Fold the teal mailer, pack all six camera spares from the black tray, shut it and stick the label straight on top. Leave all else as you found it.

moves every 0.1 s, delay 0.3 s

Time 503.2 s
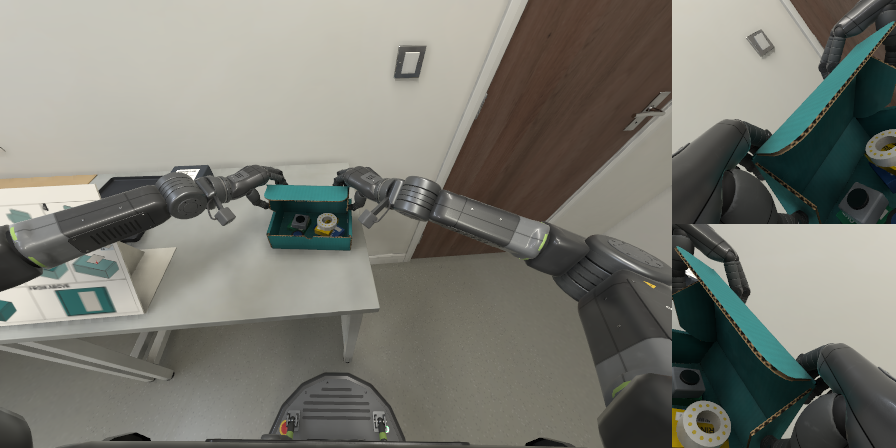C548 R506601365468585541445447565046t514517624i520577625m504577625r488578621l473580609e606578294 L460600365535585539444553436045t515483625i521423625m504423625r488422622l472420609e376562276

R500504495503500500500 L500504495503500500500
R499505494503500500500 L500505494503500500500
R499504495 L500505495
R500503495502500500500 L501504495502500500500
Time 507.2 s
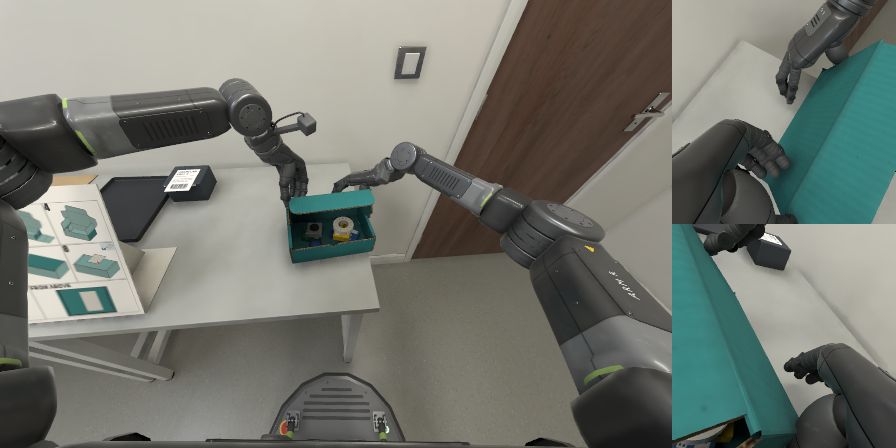C548 R510618376477596486418489556096t509481620i521605625m504606625r487607622l472604602e586570309 L479589352504594466474468409043t508486623i519428624m504427624r487422622l473420609e406529303

Rt514511505 L532506502505493504500i501501500m500501500r500504500l500504500
Rt517513506 L527506503504494503500t519470501i500511499m500505499r500507500l500507500
Rt519515507 L520505504t522455498i500518497m500508498
Rt521516507 L514506505501498500500t524449496i500519496m500508498
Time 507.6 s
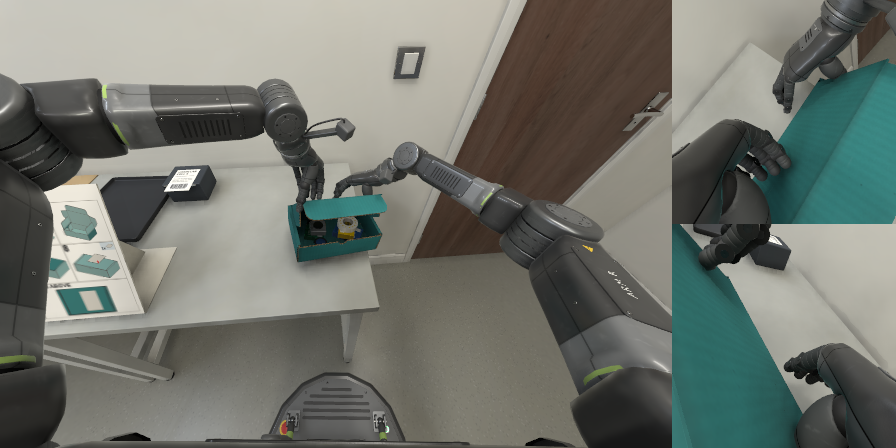C548 R512618377476596486418488555096t505481619i521605625m504606625r487607622l472604602e585570309 L489590351500595470483470406063t494502621i521424625m504424625r487423622l473421609e413527306

R499500501500500499500t523517507 L499501502499500500500
Rt524518507
R496501501t523517505
Rt519515504 L505508501t521459495i499518496m500503500r500502500l500502500
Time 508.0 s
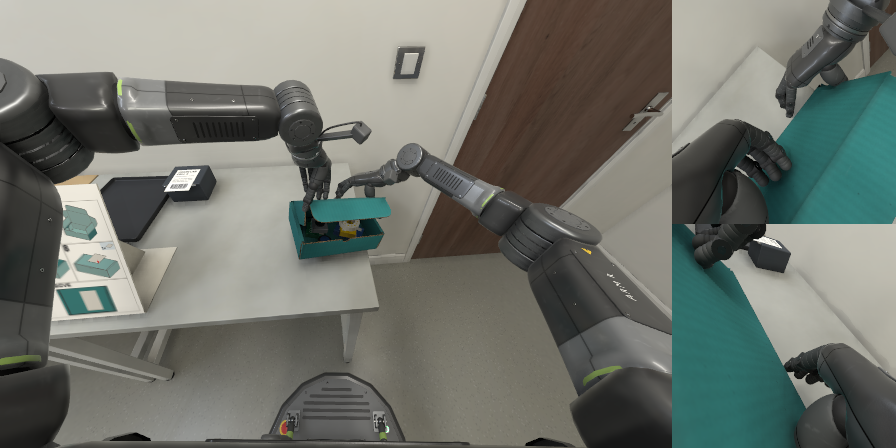C548 R514619377473595484417485553096t508485621i521605625m504606625r487607622l472604602e585572309 L492588351500597474487475404051t491496620i521427625m504432623r487430622l473427609e417524307

hold
Lt521466497i499514497m500501500r500502500l500502500
Lt520475500i500509498m500499501
Lt520482502i500506499m500497501
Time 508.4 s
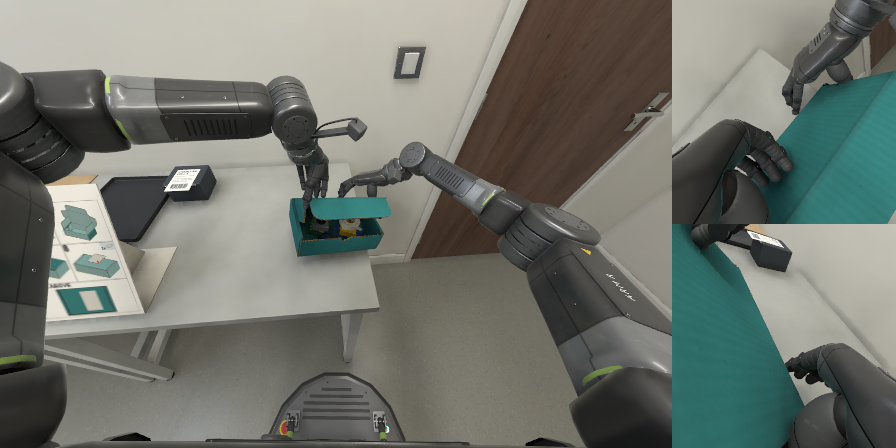C548 R515619378475596485416487553096t515488623i521605625m504606625r488607622l472604602e585572309 L491587351500597475487475404046t495492621i521429625m504433623r487431622l473429609e416524306

Lt520486503i500504500m500496502
Lt519487503i500502500
L503506501498500501500t518482502i499503500
R488499496 L500507501499500500500t518473500i499505499m500501499
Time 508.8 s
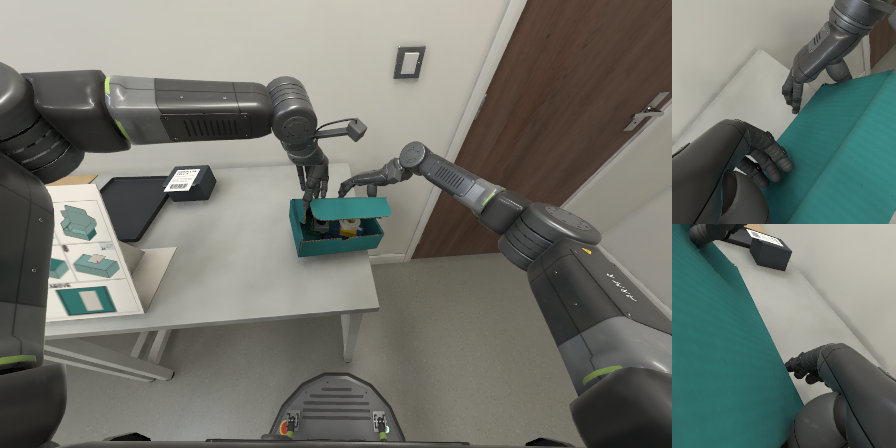C548 R516619378475596485416487553096t515488623i521605625m504606625r488607622l472604602e585571308 L491588351500597474487474404050t496495621i521430625m504430624r487432622l473430609e416524306

R487499496500503500500 L497508500499500499500t518463497i499510497m500504498
R485499496 L495509500499500498500t518460496i499512497m500505498
R484499496500504500500 L494509500499500497500t517463496i500512497
R483499495 L492510501499501497500t517468498i500510498m500500501
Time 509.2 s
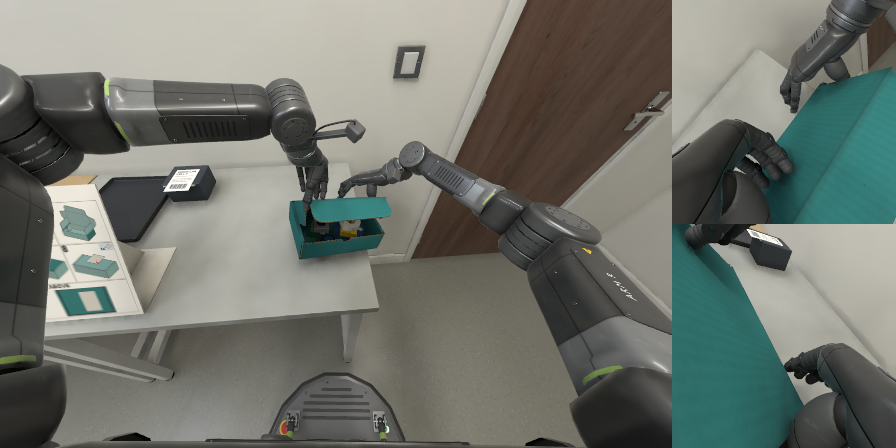C548 R515619378475596485416487553096t515488623i521605625m504606625r488607622l472604602e585571308 L490588351500597474486475404051t498496622i521431625m504430624r487432622l473430609e415525306

R483500495 L492510500499501497500t517474500i500508499m500498501
R482500495500504500500 L491510500499501497500t516480501i500505499m500496501
R481500496 L490510500499501497500t516484502i499503500m500496501
R480500496500505500500t518517504 L488510502499502496500t516486502i499501500
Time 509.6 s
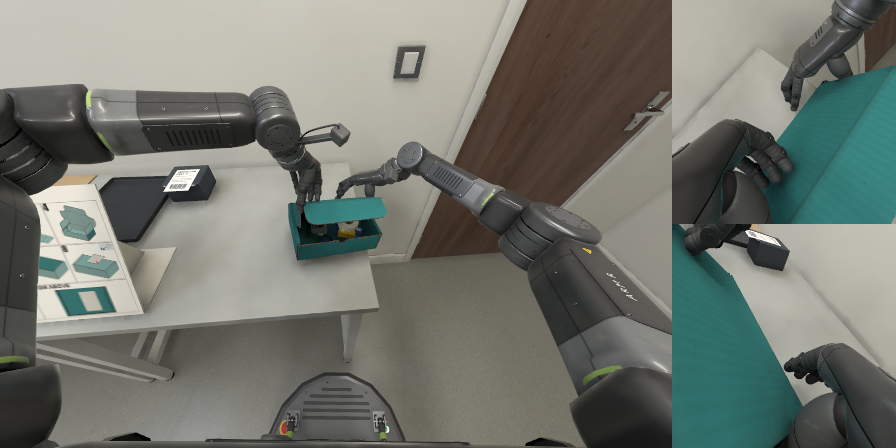C548 R513619377475596485417487555096t515486622i521605625m504606625r487607622l472604602e585571308 L486590351505597475483477404047t499493622i521430625m504433624r487432622l473430609e408528303

R480501496 L488509502499502496500
R480501495500505500500 L487509502499502496500t515479501i500503500
R480501495500505500500 L488508502500502497500t515473499i500507499m500502499
R480501495500505501500t518517503 L487508503500502497500t515472499e489507494
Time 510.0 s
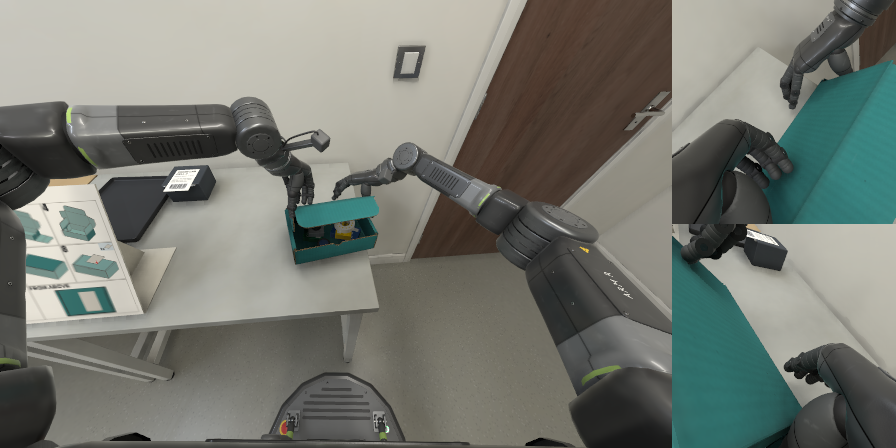C548 R511619377475596486419487557096t515486623i521605625m504606625r487607622l472604602e584571308 L481593351510596476480478405051t500495622i521431625m504429625r487432622l473430609e403530301

R480501496500505501500 L487507503500502497500e490506494
R480501496500506501500 L487507503499503498500t514477500i499506499e492506495
R481501497500506501500e497497502 L487507504499503499500t513482501i499504499m500499501
R481501497500506501500t518519504 L488506504499503499500t513485501i500502500m500498501
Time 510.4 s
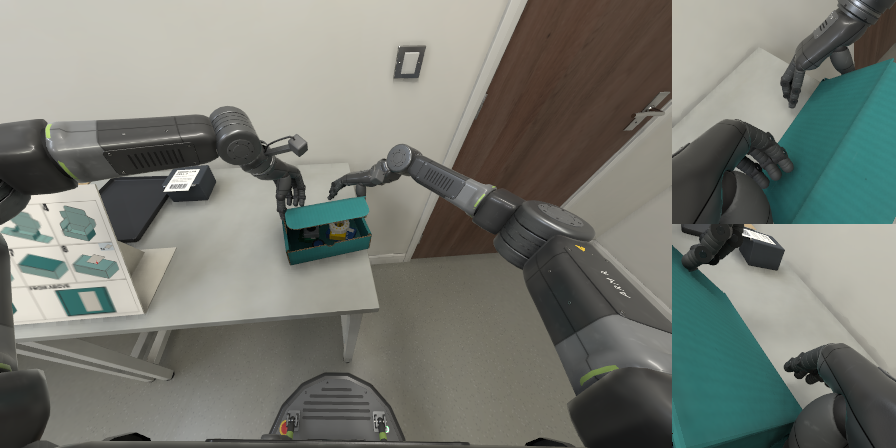C548 R507619377475596487420487559096t514486622i521605625m504606625r488607622l472604602e583571309 L475595352515596476475480405048t502494622i521430625m504430624r487432622l473430609e396534297

R482500497500507501500t518519504 L489505505499504500500t513487501i500501500m500497501
R482500496500507501500t518519504 L490505504499504500500t512488501
R483500496501506501500 L491503504499504501500i499500500
R483500496501506501500t518519504 L492503503498504501500t510487501
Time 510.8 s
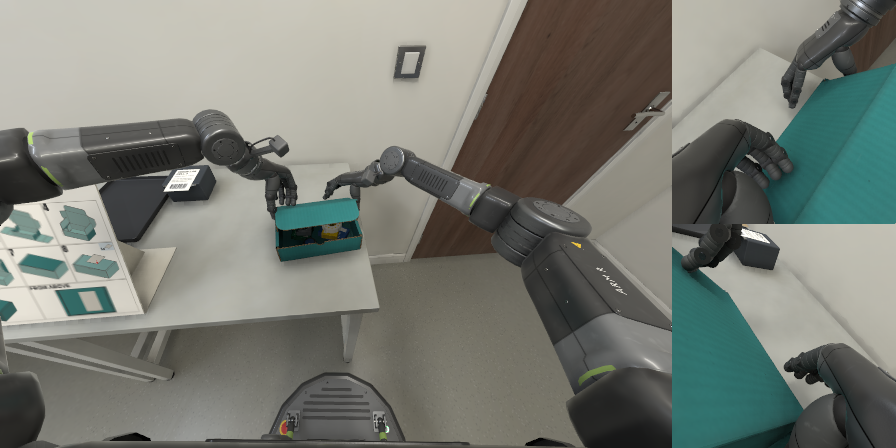C548 R503619377474596488424488564096t515487623i521605625m504606625r487607622l472604602e582570310 L468597354516596476470482407050t505494623i521430625m504429625r487432622l473430609e391537294

R483501496500506501500 L492503504498504501500t510485501i500502500m500501500
R482501496500506501500t517518503 L492503504498503501500t510483501i500503500
R483501496500505501500 L493503503499503501500t510477499i500505499m500502499
R484501496500505501500 L495503502499503501500t510475499i500506499m500502499
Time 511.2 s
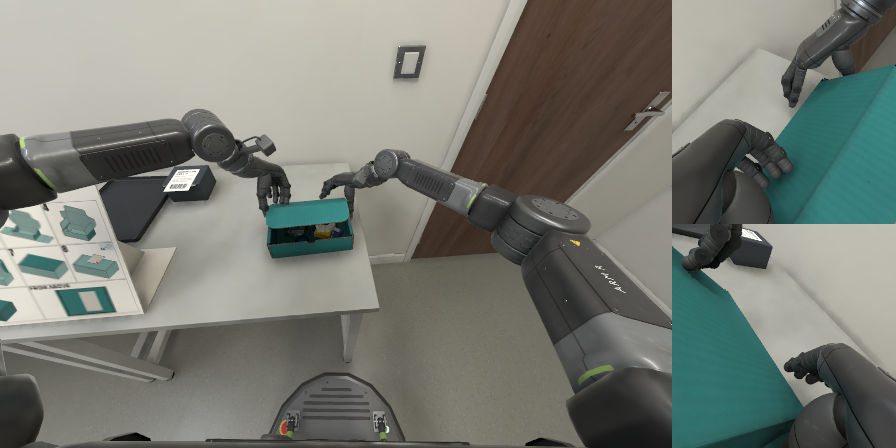C548 R500619377474596490427487567096t516489623i521605625m504606625r488607622l472604602e581569310 L464597355515596475465481408051t505495623i520430625m504428625r487432622l473430609e390538293

R486501496t517516503 L497503501t510475499
Lt510478499i500506499
Lt510481500i500505499m500499500
Rt517516503 Lt510484501i500504500m500499501
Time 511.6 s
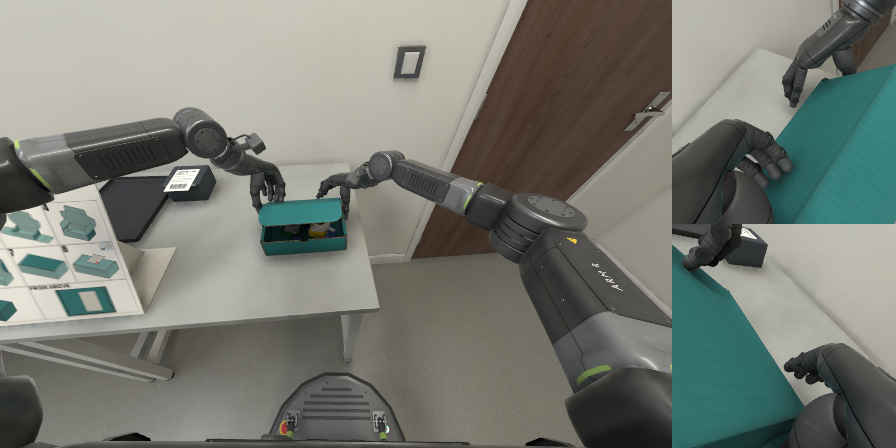C548 R497619377474596490430488570096t515489624i521605625m504606625r487607622l472604602e580568311 L460597357514596475462482409049t505493623i521429625m504430624r487432622l473430609e388539292

Lt510486501i500503500m500498501
Lt510486501i500502500
Rt517515503 L502503498t510486501
L499504497
L496504497t510485501i500503500
Rt515514503 L494505498t510484501
R494500496t514512502 L493505498t509486501i499501500m500499500r500498500l500498500
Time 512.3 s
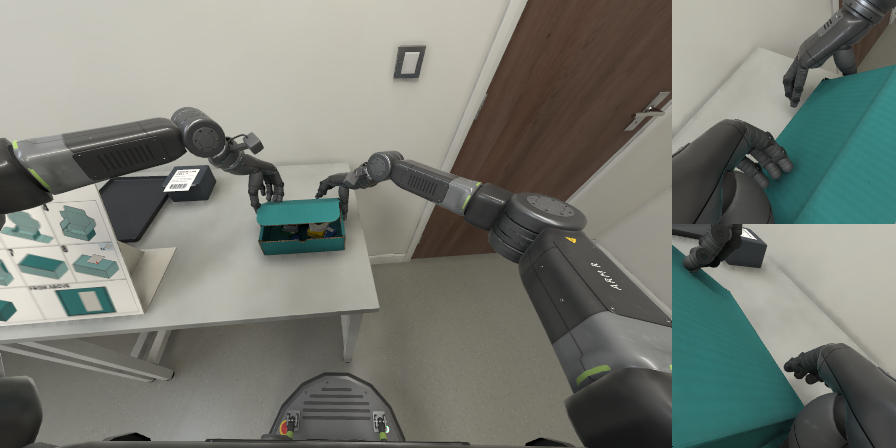C548 R496619377473596490430488570096t516490624i521605625m504606625r488607622l472604602e580568311 L459597357514596475461482410051t505494623i521429625m504428625r487432622l473430609e388540291

R496500495t513511502 L492506499t509489501i499497500m500495500r500493500l500493500
R498501493t511509502 L492506499t508495501i499490500m500490500r500488500l501489500
R498501491t509506501 L493506499t507494500i500493500m500493500r500490500l500491500
R498502490t507504500 L495503499t506498500i500488500m500492500r500489500l500489500
